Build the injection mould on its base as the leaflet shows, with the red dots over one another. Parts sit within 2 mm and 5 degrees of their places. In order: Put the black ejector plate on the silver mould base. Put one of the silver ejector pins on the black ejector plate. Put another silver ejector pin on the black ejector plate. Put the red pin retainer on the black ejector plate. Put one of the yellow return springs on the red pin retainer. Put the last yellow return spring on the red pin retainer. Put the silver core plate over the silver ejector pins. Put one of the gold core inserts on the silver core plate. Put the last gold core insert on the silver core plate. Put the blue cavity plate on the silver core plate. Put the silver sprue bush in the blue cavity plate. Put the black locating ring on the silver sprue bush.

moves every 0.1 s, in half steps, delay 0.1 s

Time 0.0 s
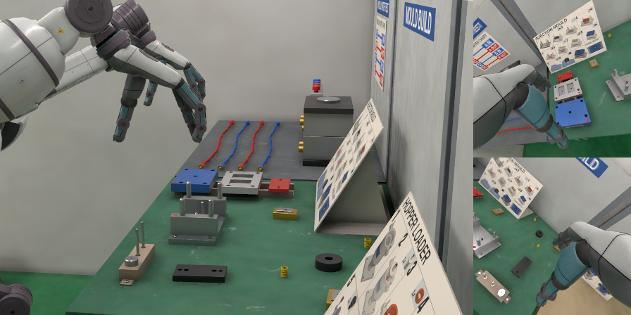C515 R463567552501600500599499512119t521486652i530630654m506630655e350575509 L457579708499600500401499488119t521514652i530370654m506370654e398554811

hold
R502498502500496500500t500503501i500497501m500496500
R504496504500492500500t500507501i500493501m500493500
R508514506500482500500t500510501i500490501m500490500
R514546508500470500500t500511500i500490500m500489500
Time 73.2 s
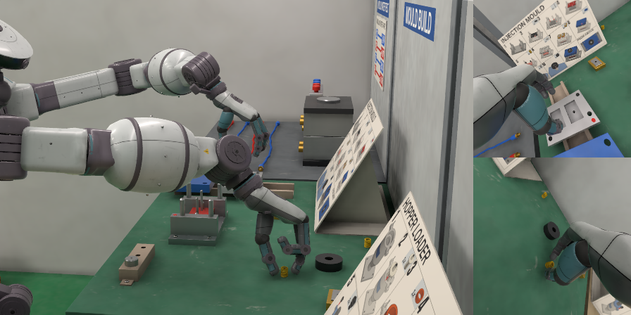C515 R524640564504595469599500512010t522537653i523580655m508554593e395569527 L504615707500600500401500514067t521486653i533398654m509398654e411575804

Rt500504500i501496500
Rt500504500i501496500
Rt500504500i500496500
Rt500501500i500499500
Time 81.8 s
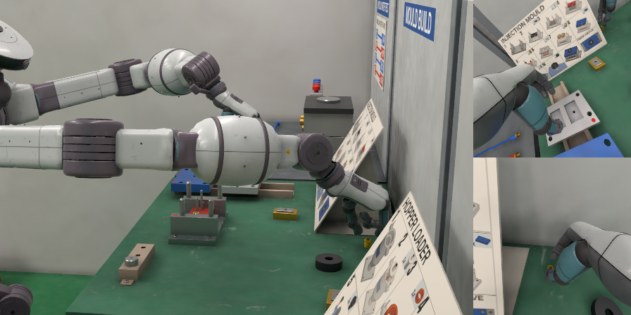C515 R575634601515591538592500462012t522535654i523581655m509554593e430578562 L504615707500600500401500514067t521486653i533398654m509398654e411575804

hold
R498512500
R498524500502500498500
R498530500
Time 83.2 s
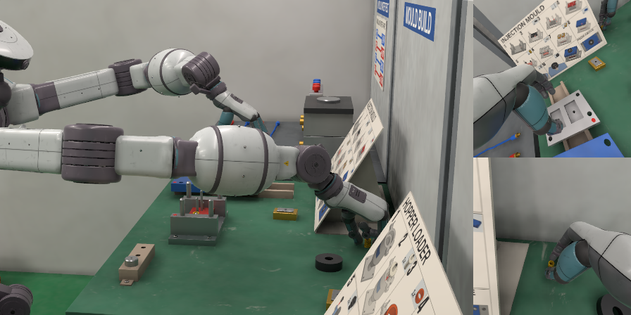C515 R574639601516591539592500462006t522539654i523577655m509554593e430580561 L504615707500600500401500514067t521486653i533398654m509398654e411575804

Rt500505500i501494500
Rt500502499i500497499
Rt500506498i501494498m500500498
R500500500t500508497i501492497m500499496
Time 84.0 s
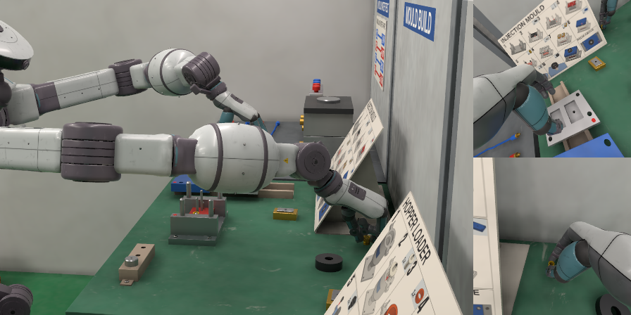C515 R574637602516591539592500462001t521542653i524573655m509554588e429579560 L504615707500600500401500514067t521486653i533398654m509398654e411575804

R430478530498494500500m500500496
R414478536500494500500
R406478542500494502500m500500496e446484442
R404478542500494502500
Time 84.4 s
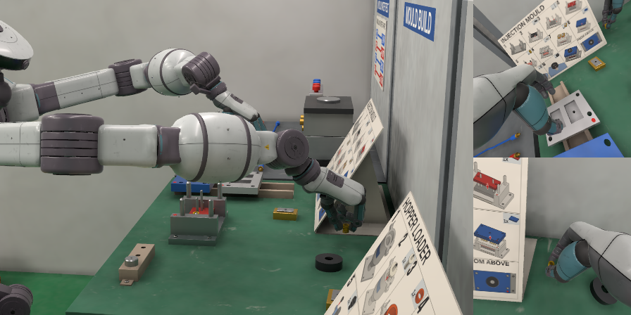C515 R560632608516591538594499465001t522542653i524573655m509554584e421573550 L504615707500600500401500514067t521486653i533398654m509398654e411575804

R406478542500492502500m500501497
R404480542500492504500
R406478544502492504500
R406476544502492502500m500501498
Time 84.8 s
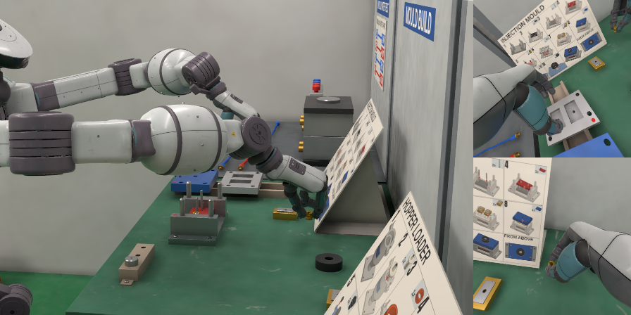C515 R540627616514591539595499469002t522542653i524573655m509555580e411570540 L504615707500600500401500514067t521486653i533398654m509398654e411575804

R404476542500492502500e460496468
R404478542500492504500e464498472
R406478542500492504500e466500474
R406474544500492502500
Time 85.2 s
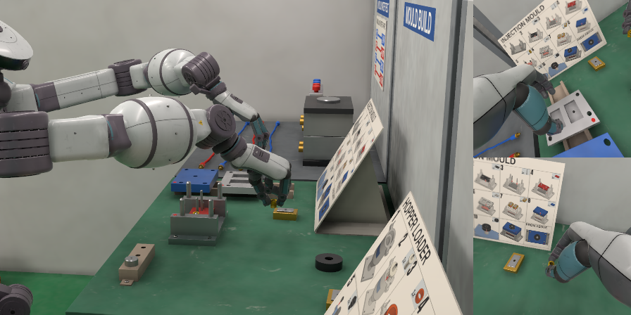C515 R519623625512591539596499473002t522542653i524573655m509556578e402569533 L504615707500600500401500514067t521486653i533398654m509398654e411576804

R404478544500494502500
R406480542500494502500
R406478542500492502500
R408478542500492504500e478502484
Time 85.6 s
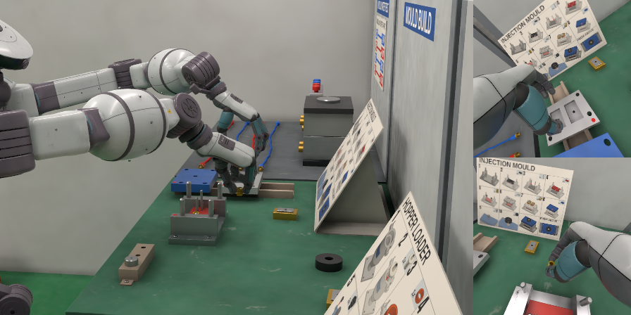C515 R499618634511591540597499477002t522542653i524573655m509556578e395567528 L504615707500600500401500514067t521486653i533398654m509398654e411575804

R420480536500494504500e484498490
R436488528500494502500e488498494
R460502520
R480512510
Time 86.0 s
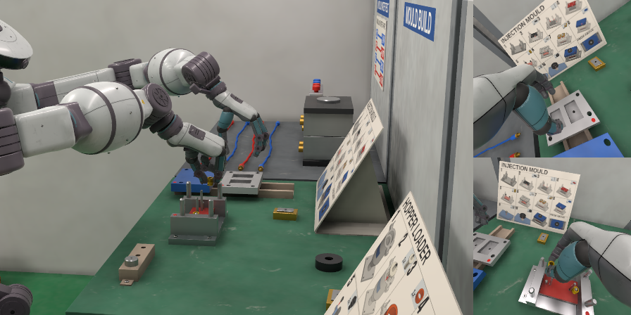C515 R482614641509591540598499481002t522542653i524573655m509556578e391567525 L504615707500600500401500514067t521486653i533398654m509398654e411575804

R492512504
hold
hold
hold
R498514500
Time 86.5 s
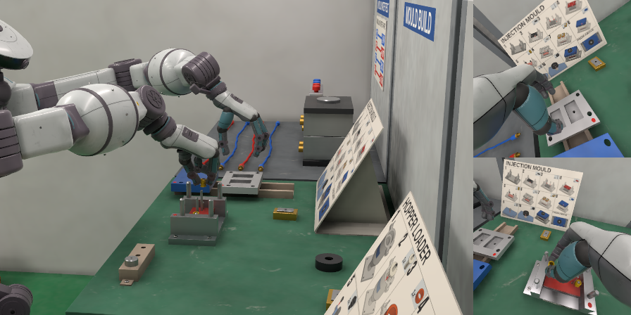C515 R479616643508591540598499482002t522542653i524573655m509556578e391567525 L504615707500600500401500514067t521486653i533398654m509398654e411575804

R496526498
R498532498
R498532498
R498530498
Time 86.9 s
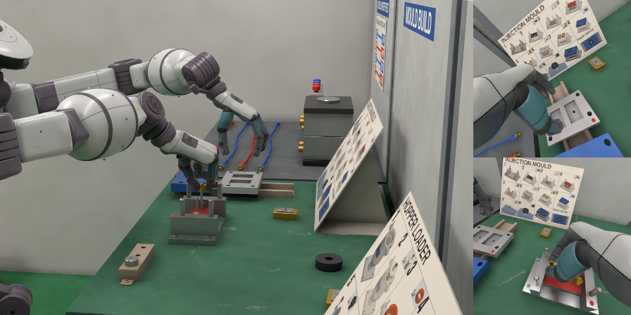C515 R479620643508591540598500482002t522542653i524573655m509556578e391569525 L504615707500600500401500514067t521486653i533398654m509398654e411575804

R498526498
R500518498
R500514498
R500518500
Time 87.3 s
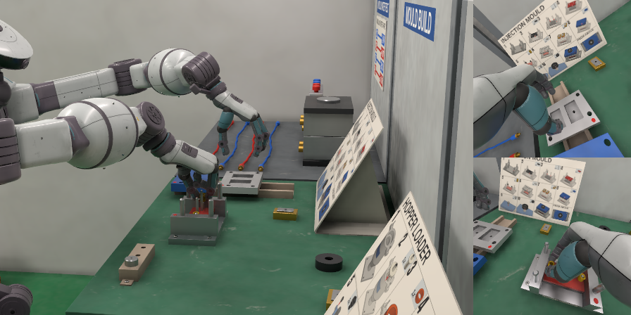C515 R479626642508591540598500482002t522542653i524573655m509556578e391570524 L504615707500600500401500514067t521486653i533398654m509398654e411575804

R500522500
R500520500
R500516500
R500510500
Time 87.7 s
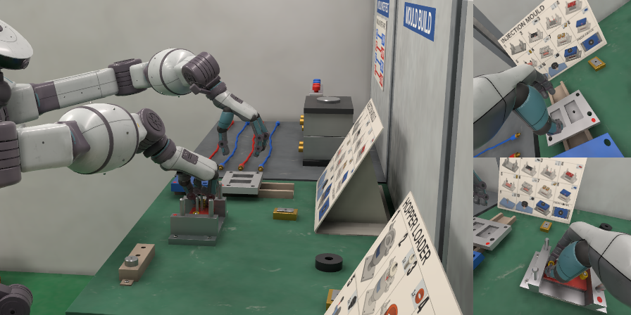C515 R479630642507591540598500482002t522542653i524573655m509556578e391571524 L504615707500600500401500514067t521486653i533398654m509398654e411575804

hold
hold
hold
Rt501504499i501496499 L502506500t500503500i500497500m500497500
Rt499500500i500501500 L502516500t500507500i500493500m500493500
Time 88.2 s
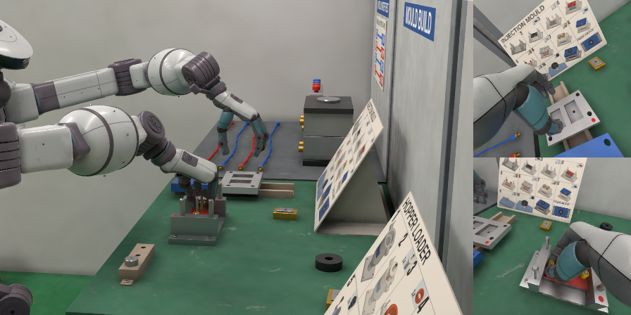C515 R479630642508591540598499482002t522542653i524573655m509556578e391572525 L504615707500600500401500514067t521486653i533398654m509398654e411575804

Rt500499500 L504544500t500510500i500490500m500490500
L504568500t500511500i500489500m500489500
Rt500499500i500501500 L504568500t500512500i500489500m500489500e500528504
Rt500498500 L502550500t500512500i500490500m500489500
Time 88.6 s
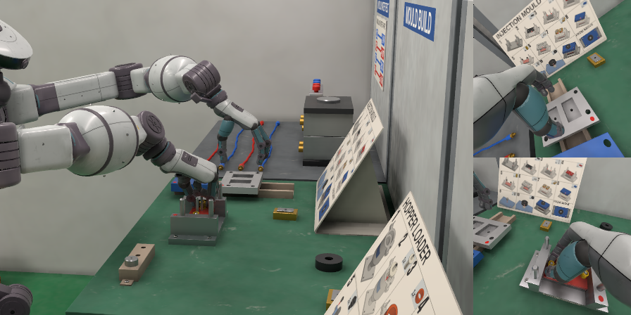C515 R479631642508591540598500482004t522541653i524574656m509556578e391572525 L505623707500600500401500514086t521495653i533388654m509388654e411580805

Rt500494500i499505500m500500501 L500524500t500511500i500491500m500489500
Rt500491500i499508499m500500502 L500510500t500508500i500496501m500492500
Rt499490500i499507499m500499509 Li500496500
R500498500t499492500m500499506 Li500497500
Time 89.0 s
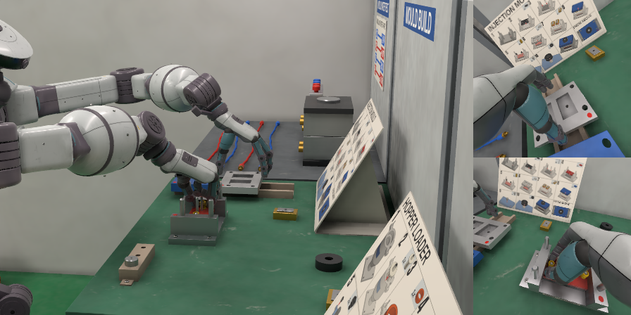C515 R479631642507591540598500482010t522537653i523578655m509556579e391572525 L505630707500600500401500514113t521509653i534376655m509375654e411582805

R500482500i500501500m500499509e498502498
R502460500t499500500i500499500m500500506
R504440492t500504500m500500506
R510426484498500500500t500505500
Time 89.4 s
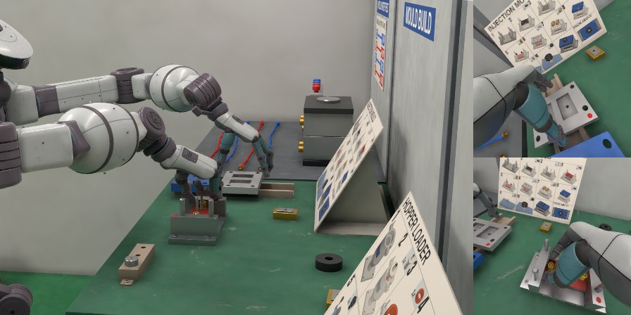C515 R479627642508591540598500482018t521530653i523583655m509554589e391571524 L505630707500600500401500514117t521511653i534373655m509374654e411582805

R522432464496500502500m500500502
R534446446494500502500
R546468428492502502500e482506488
R552486416490502502500
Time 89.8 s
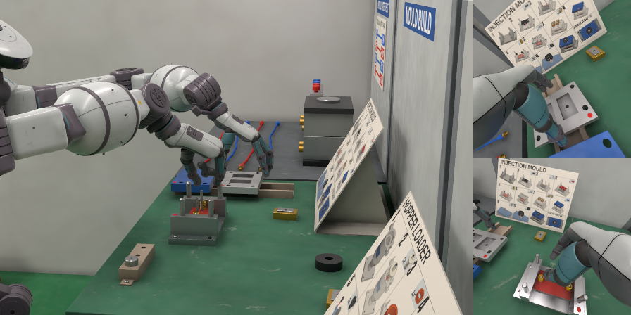C515 R483613635507592538598500482013t521534653i523582655m509554592e387567523 L505630708500600500401500514117t521511653i534373655m509374654e411582805

R554498412490500502500
R554498412490500502500
R554498412490502500500
R554498412490502500500
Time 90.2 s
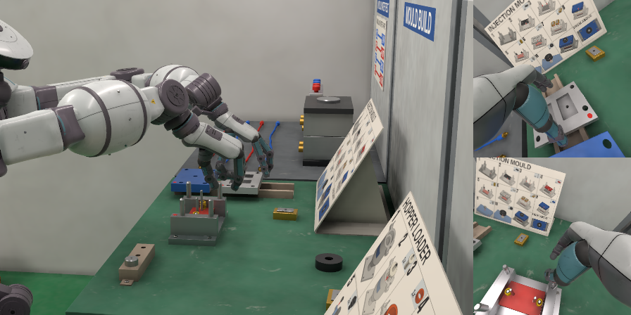C515 R494612617505595531598500482013t521534653i523582655m509554593e385569521 L505630707500600500401500514117t521511653i534373655m509374654e411582805

R554500410490502502500
R556498410490502502500e506506502
R556498412490502500500
R554500412490502500500
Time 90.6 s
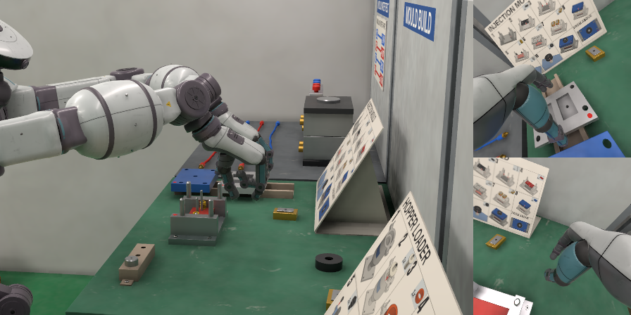C515 R506611597504597525598501481013t521534653i523582655m509554593e384569521 L505630707500600500401500514117t521511653i534373655m509374654e411582805

R554498412488502500500
R554498412488502500500
R554498412490502500500
R554500410490502500500e522500512
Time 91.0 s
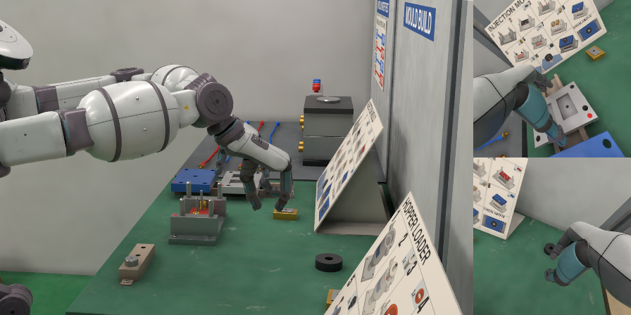C515 R518611578504598518598500480013t521534653i523582655m509554593e387568523 L505630707500600500401500514117t521511653i534373655m509374654e411582805

R554500412490502500500e524500514
R554502412490502500500e530496518
R554498412488502500500e536496522
R554500412488502500500
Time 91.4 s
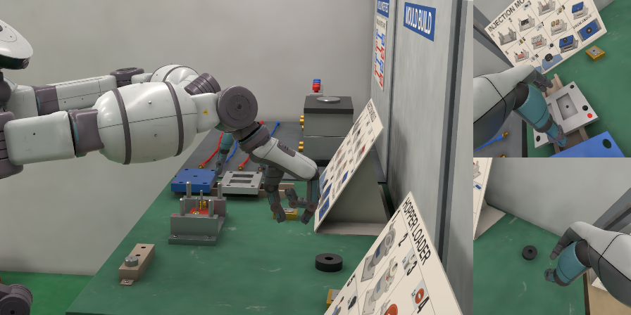C515 R529611559503599512598500479013t521534653i523582655m509554593e392568526 L505630707500600500401500514117t521511653i534373655m509374654e411582805

R554500412488502500500
R554500414490502500500
R548500426490502500500
R538502440492502500500
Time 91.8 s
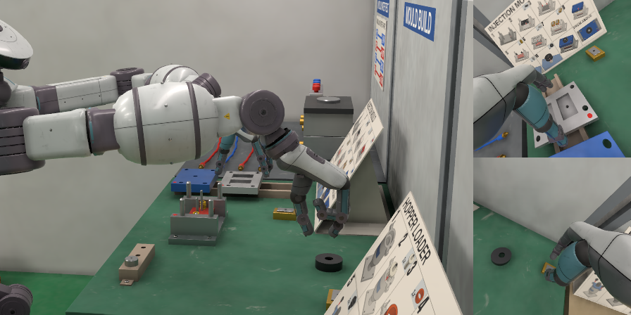C515 R541610540501600504598500478013t521534653i523582655m509554593e401567532 L505630707500600500401500514117t521511653i534373655m509374654e411582805

R524510462
R512516480496500498500
R504512494496500498500
R502504498
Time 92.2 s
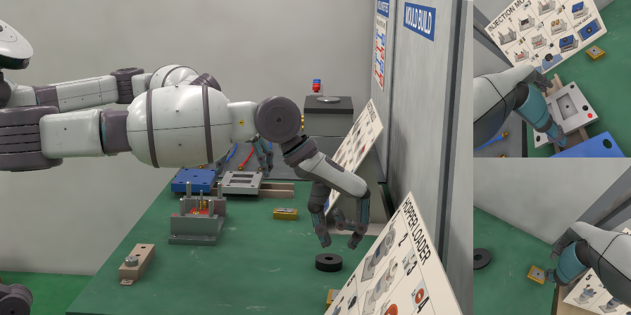C515 R546612531501600501597499477013t521534653i523582655m509554593e407567537 L505630707500600500401500514117t521511653i534373655m509374654e411582805

hold
hold
L502510500
L502518500
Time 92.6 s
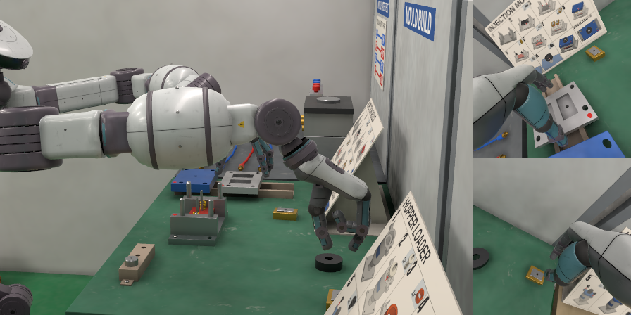C515 R547613531501600500597499477013t521534653i523582655m509554593e407567537 L505630707500600500401500514117t521511653i534373655m509374654e411582805

L502522500
L500520500
L498520500
L498518502
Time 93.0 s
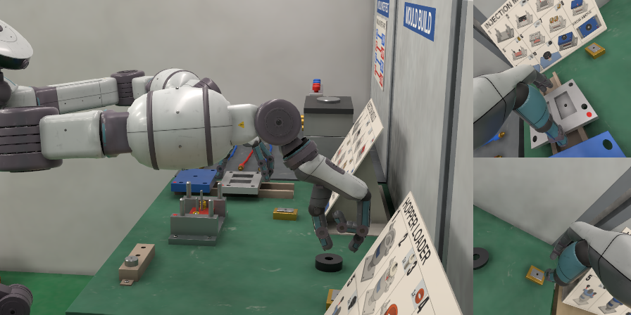C515 R547613531502600500597498477013t521534653i523582655m509554593e406567537 L505634707500600500401500514117t521511653i534373655m509374654e411585805

hold
L500504500
hold
Lt501499500
Lt501498501i500502500m500502500
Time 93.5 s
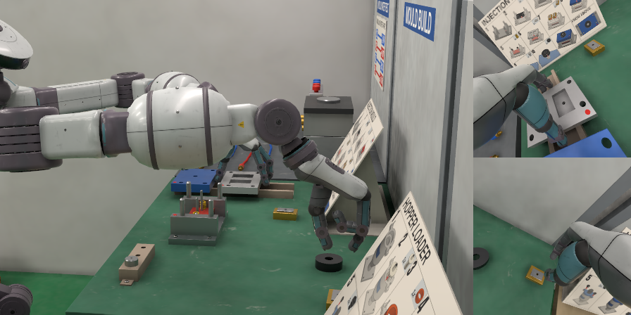C515 R547613531502600500597498477013t521534653i523582655m509554593e406567537 L505636708500600500401500514117t521511653i534373655m509374654e411586805

Lt500498501i500505500m500506500
hold
Li500504499m500506500
Lt501500500i500504500m500504500
Lt500495501i500501500m500502500
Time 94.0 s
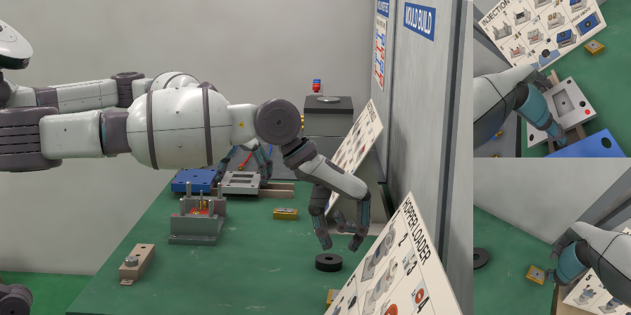C515 R547613531502600500597498477013t521534653i523582655m509554593e406567537 L505636708500600500401500514111t521511653i533379655m509380654e411586805

Lt500483504i500505502m500507501
Lt500470504i499511502m499512500
L502498500t501465504i499515502m499515500
L502488500
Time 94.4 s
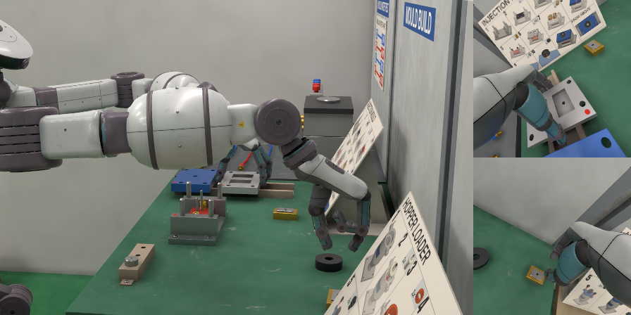C515 R547613531502600500597498477013t521534653i523582655m509554593e407567537 L505636708500600500401500514106t521508653i533381655m509382655e411586805

L502470500i499515501m500517499e500476498
L498440498
L494416492t500468503
L490408478
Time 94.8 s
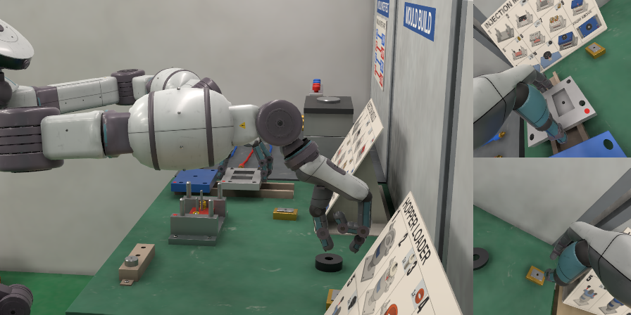C515 R547613531501600500597499477013t521534653i523582655m509554593e407567537 L505631708500600500401500514105t522507654i533381655m509381655e411583805

L486418460e514456474
L478442438e522460462
L470462418500500502500e528472454
L464478406e532484448
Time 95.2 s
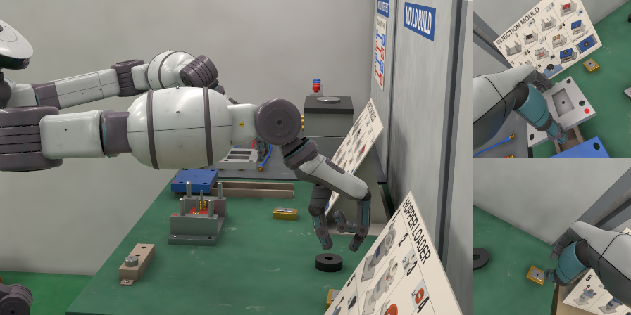C515 R547613531501600500597499477013t521534653i523582655m509554593e407567537 L502616700500600500401500514105t521506654i533381655m509381655e414575800

L464486402e534482440
L462492402e532484440
L462492402e532482434
L464490402e532484428
